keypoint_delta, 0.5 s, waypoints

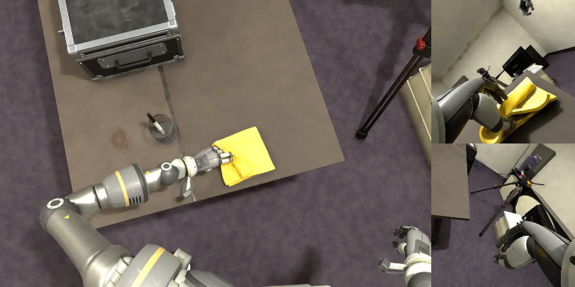R 453 927 -55, 0 100 0, 50 0 87, 11, tips 12 28 105, 20 51 105, 5 51 105, -8 34 55, -18 33 50. L 15 1135 181, 53 82 21, -77 57 -29, 34, tips 13 -16 105, 20 -62 105, 5 -62 105, -9 -34 55, -19 -34 49. Camera 1181, -1 98 21, 100 1 0

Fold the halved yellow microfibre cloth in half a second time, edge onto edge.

R500500500498501496502501504t500500500i500500500m500500500r500500500l500499500 L508457497454514482453541482t500496500i500501501m500503500r501500500l501501501
